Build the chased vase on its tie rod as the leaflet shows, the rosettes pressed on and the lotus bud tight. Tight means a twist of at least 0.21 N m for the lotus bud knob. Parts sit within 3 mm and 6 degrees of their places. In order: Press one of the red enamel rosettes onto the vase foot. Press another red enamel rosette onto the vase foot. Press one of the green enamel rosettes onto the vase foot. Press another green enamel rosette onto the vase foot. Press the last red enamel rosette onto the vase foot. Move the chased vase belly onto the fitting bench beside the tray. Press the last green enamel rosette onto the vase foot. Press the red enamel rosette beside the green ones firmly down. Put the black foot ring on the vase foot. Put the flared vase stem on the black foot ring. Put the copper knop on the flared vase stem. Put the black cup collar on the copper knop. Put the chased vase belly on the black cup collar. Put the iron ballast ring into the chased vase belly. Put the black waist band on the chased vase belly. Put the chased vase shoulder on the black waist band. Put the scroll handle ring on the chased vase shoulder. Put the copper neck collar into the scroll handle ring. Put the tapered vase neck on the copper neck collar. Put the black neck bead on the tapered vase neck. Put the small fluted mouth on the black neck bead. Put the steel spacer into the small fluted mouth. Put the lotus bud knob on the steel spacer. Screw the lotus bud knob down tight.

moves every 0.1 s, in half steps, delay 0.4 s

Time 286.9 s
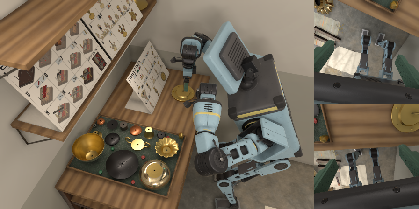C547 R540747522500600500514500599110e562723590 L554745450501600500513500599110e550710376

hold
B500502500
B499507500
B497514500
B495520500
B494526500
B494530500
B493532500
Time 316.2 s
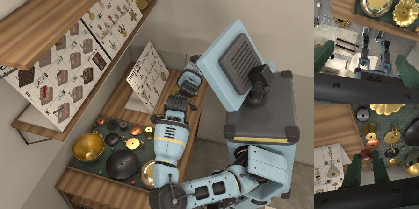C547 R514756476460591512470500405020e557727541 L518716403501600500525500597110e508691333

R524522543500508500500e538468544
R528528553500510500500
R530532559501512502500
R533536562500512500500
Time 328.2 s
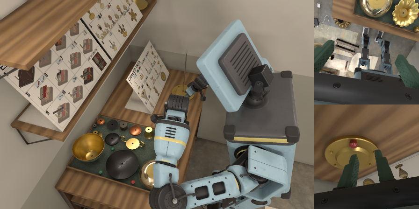C547 R546794541468590531429500430030e622720567 L518715403501600500525500597110e508691333

R492496475500488500500
R483492451500474500500
R481492442501470502500
R482494444501470502500
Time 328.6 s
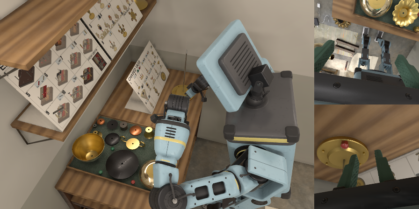C547 R545792539467589530432500427030e622720567 L518715403501600500525500597110e508691333

R484496445500470503500
R482494449500472503503
R481494448500472503500e472510498
R481494448500470503500
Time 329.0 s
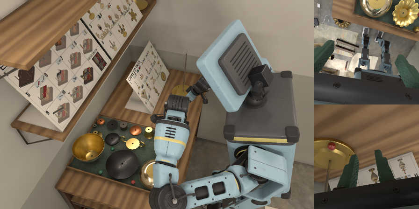C547 R542791527461589523448500414030e617724567 L518715403501600500525500597110e508691333

R480496451501470502495
R480496451501470502500
R480498451500472503500
R482498452500472503500
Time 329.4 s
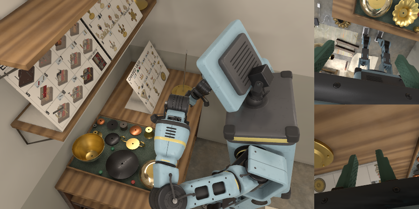C547 R538790516455588514468499405033e611726566 L518716403501600500525500597110e508691333

R480498451500470503500
R479500449500470503500
R478504450500472503500e464510489
R476506452498472501500
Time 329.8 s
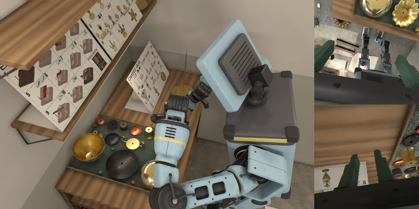C547 R534789505451587505490500401028e605730565 L518715403501600500525500597110e508691333

R475512450498470501500
R475522450500470503500
R475526450500470503500
R475528453498472501500
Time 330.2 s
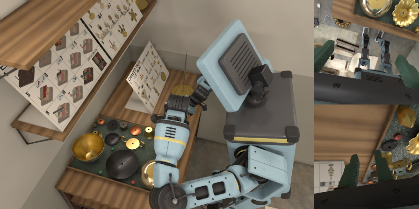C547 R529789494450586493512499401028e598733562 L518715403501600500525500597110e508691333

R476528457498476501500
R480524465500478503500
R486518475500484503500
R491512484498490501500e486500493
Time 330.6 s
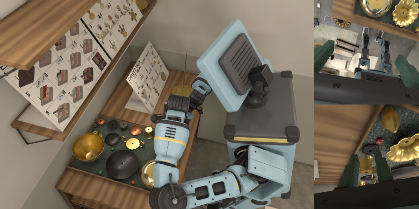C547 R523795484452586482534499406028e590737558 L518715403501600500525500597110e508691333

R495506491
hold
hold
hold
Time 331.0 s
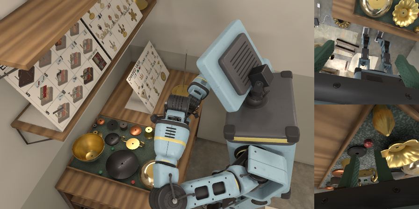C547 R520799478453585476545499411028e585740556 L518715403501600500525500597110e508691333

hold
R500502500
R499506498
R496508498
R496510498
R497510497
R497510497
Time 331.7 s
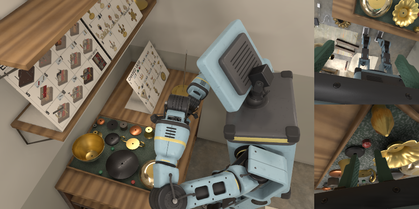C547 R519800477453585475546499411028e585740555 L518715403501600500525500597110e508691333

R496510498
R497512497
R496510495
R495510497
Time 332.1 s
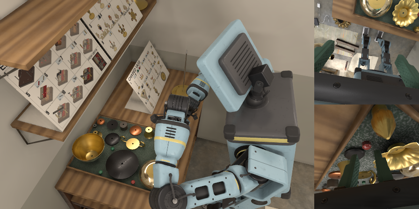C547 R519802477453585475546499411028e584741554 L518715403501600500525500597110e508691333

R493510498501498502500
R496510498
R496508498
R495510497
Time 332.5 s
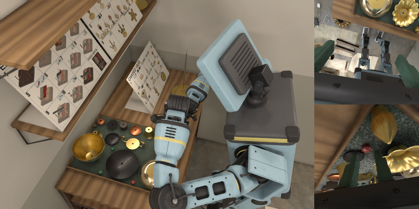C547 R518804476453585475546499411028e583743553 L518715403501600500525500597110e508691333

R495510497
R496510495
R495510497
R495510497
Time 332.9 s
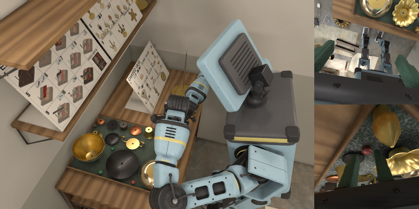C547 R517806476453585475546500411028e583744552 L518715403501600500525500597110e508691333

R495510497
R495508497
R493508498
R493508498
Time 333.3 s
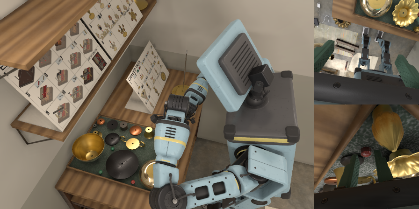C547 R515808475453585475546500411028e582745551 L518715403501600500525500597110e508691333

R495506497
R496504498
hold
R500502500
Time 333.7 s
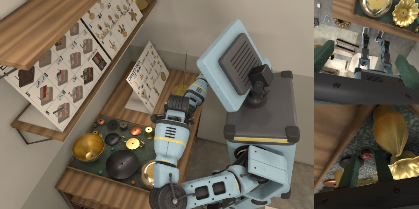C547 R514810474453585475546500411028e581746550 L518715403501600500525500597110e508691333

R500500500
hold
hold
hold
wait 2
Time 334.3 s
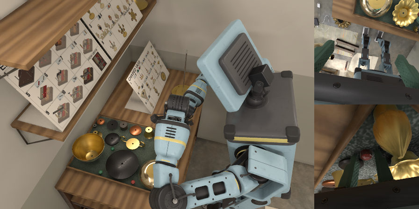C547 R513811474453585475546500411028e581747550 L518715403501600500525500597110e508691333

R500500500500500500495
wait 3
R500502500
hold
R500502500500500500477
hold
hold
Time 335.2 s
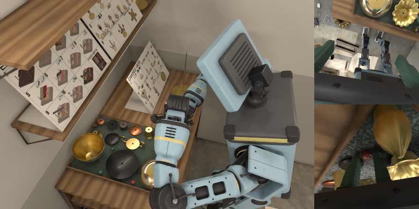C547 R513811474453585475546500411023e581747550 L518715403501600500525500597110e508691333

hold
hold
hold
R505492503
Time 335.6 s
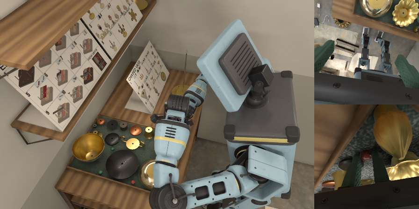C547 R513811474453585475546500411020e581747550 L518715403501600500525500597110e508691333

R511482506
R516470510
R522460510
R526452514
R530450519
R529462527500502500500
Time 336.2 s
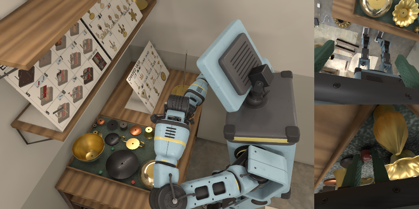C547 R516808475453585475546500411020e583745552 L518715403501600500525500597110e508691333

R527474537500504500500
R527484548
R526486557499502498500e555458529
R527488564499504498500
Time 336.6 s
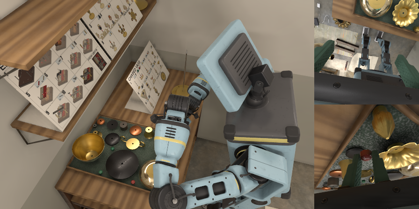C547 R522798480452585476546500411020e589739557 L518715403501600500525500597110e508691333

R530490567500504500500
R528494568500504500500
R527494570500504500500
R528498566
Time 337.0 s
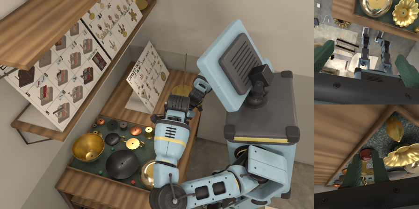C547 R527795490452585476544500410020e597734562 L518715403501600500525500597110e508691333

R529500563500504500500
R530500561
R532500560500502500500
R530502559500504500500
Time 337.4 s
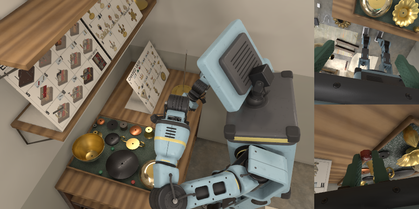C547 R534793506452585478541500409020e615723567 L518716403501600500525500597110e508691333

R532502560
R530502559500502500500
R529500560500504500500
R529500560
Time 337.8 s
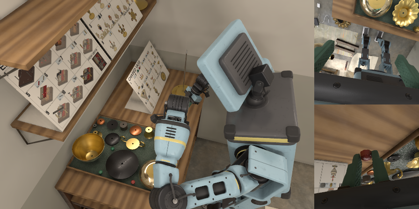C547 R540793520451585479539500408020e628715567 L518715403501600500525500597110e508691333

R530500561502504499500
R529500560e536480490
R527500561500502500500
R527502561500504500500
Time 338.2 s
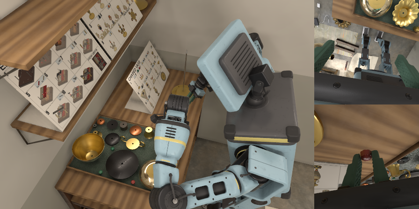C547 R547793533450584480537500407020e637708565 L518715403501600500525500597110e508691333

R529504563500504500500
R527508561500504500500
R527510564
R526514563500502500500
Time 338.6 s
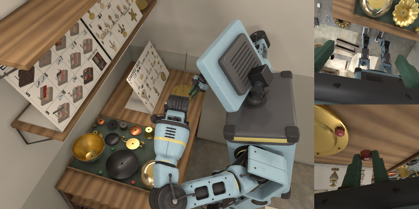C547 R553793546450585482534500406020e644704563 L518715403501600500525500597110e508691333

R523514562500504500500
R520516562500504500500
R516516561500504500500
R503520558502506499500
